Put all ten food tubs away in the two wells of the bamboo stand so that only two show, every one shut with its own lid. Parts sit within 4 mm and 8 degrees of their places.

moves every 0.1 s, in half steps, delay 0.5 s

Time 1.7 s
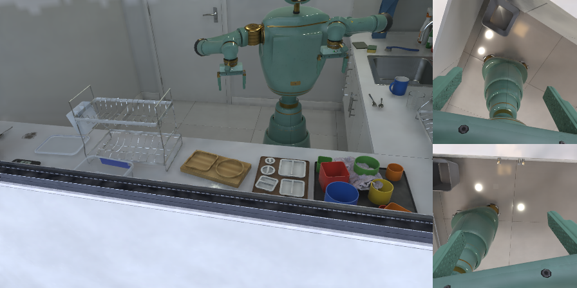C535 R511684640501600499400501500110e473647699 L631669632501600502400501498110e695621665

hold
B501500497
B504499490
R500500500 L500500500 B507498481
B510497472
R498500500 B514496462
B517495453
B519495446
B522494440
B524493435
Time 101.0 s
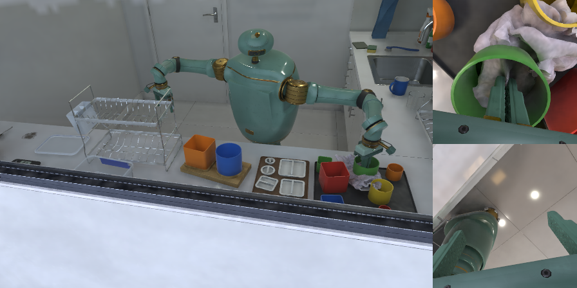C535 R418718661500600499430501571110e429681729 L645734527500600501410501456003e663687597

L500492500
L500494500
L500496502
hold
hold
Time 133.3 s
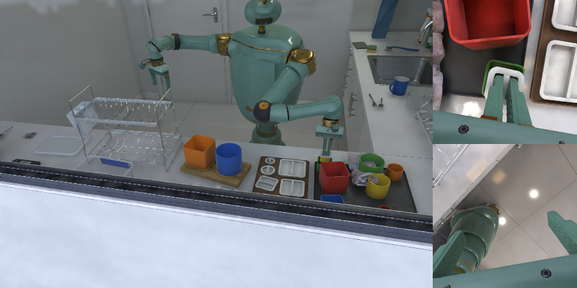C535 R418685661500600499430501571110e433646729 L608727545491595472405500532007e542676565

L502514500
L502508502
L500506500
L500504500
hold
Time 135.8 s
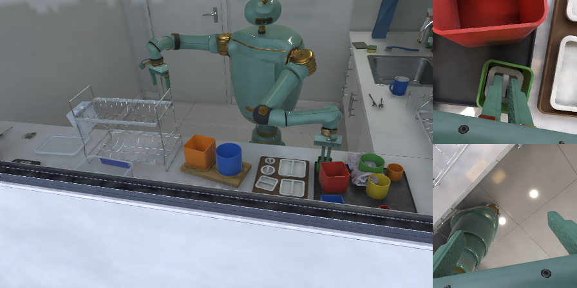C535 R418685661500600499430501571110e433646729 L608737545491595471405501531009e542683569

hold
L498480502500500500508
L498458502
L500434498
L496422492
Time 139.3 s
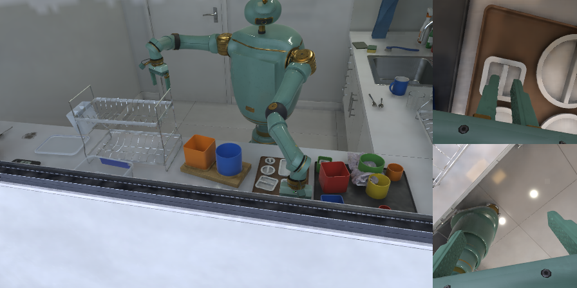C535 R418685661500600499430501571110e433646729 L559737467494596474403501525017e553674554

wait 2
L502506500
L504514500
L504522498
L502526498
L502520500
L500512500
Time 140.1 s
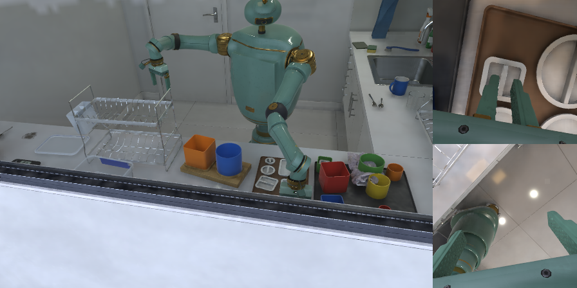C535 R418685661500600499430501571110e433646729 L559737467494596474403501525017e554674554

L500508500
L500506500
L500504502
L500502502
hold
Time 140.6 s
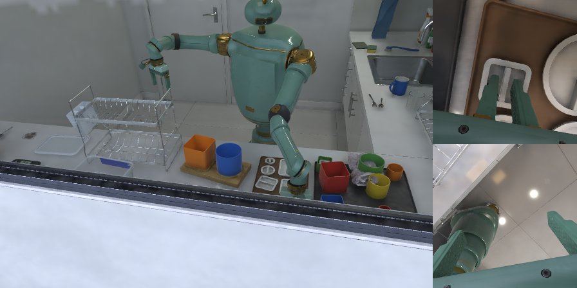C535 R418685660500600499430501571110e433646729 L560743467494597475403501525017e557676553

L502500500
hold
hold
hold
L500498500500500500483
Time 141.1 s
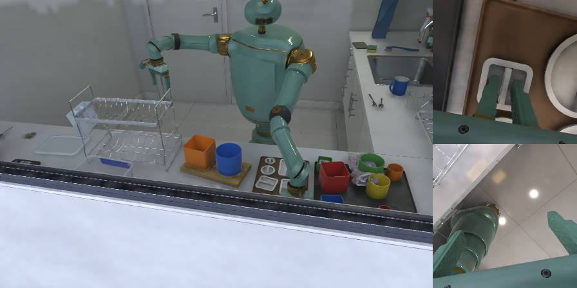C535 R418685661500600499430501571110e433646729 L559745467494596474403501525017e557677553

hold
hold
hold
hold
hold
L502478502
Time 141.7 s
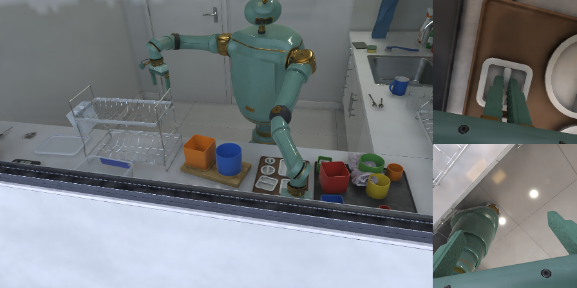C535 R418685661500600499430501571110e433646729 L560745467494596474403501525007e558677553

L504456504
L508448524
L516450550
L524462576502502500500
L530474590
L532482596
L532486596502502498500
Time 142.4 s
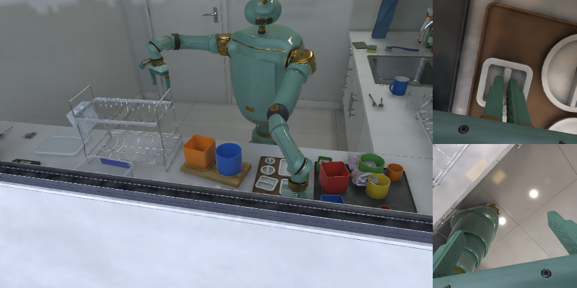C535 R418685660500600499430501571110e433646729 L560739468494596474403501525007e555676554

L534490594
L536494596502502500500
L538496596502502500500
L538498596502504500500
L538496594
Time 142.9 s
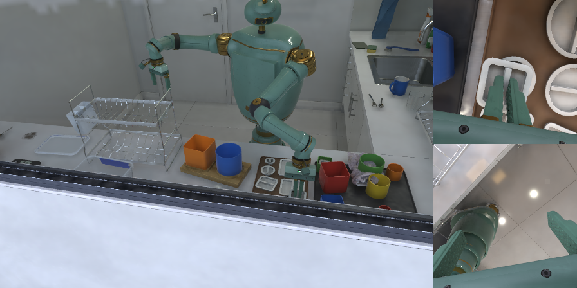C535 R418685661500600499430501571110e433646729 L567730490493596474403500526007e538675568

L540496592502502500500e480468520
L542496594502502498500e476428498
L542498596502504498500e482434492
L542498596e494472494
L546498584502502500500e508498486
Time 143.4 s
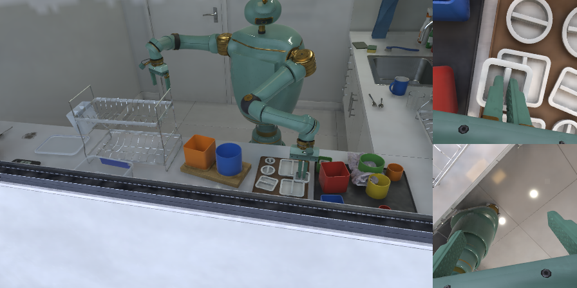C535 R418685661500600499430501571110e433646729 L577728515492596474404500528007e529676580

L566504550
L582510514
L580510498502500500500
L564506496
L542502502
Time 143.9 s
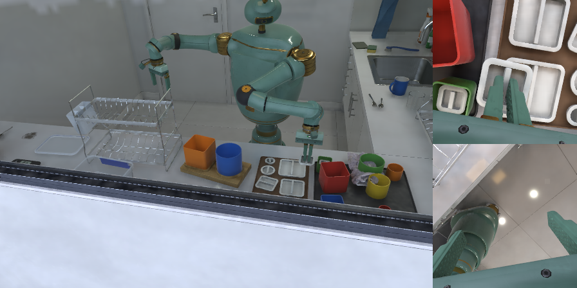C535 R418686661500600499430501571110e433646729 L587727541492596474405501531007e525665582

L526500502
L514500500
hold
hold
hold
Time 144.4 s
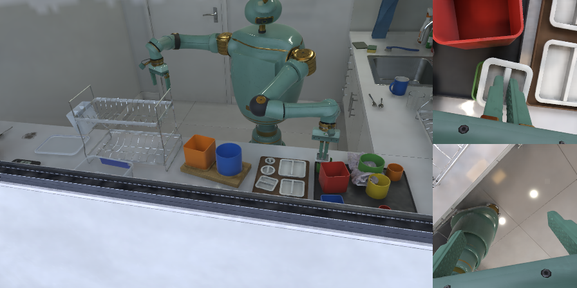C535 R418685660500600499430501571110e433646729 L606729544492597475405500531007e538670566

hold
L500504502
L500510502
L500512502
L500512502
L500512502
L500510500
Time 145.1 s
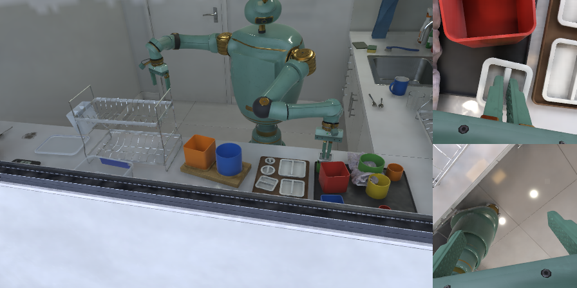C535 R418685661500600499430501571110e433646729 L608729545492596475405500531007e541671563

L500508500
L500508502
L502508502
L502506500
hold
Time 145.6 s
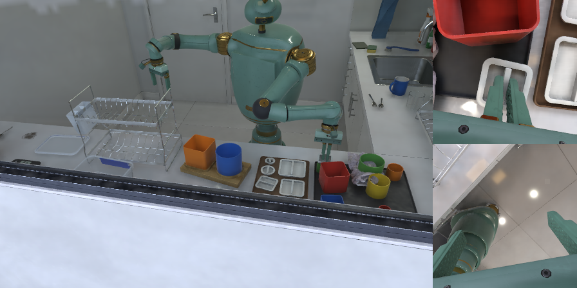C535 R418685661500600499430501571110e433646729 L608733545492597475405500531007e541673564

L502506500
hold
hold
hold
hold
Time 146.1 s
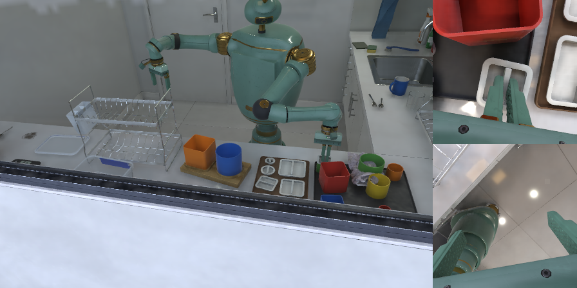C535 R418685661500600499430501571110e433646729 L608734545492596475405500531007e541674565

L502508500
L502510500
L502512500
L502512500
L502514500
hold
L502516500
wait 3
L502512500
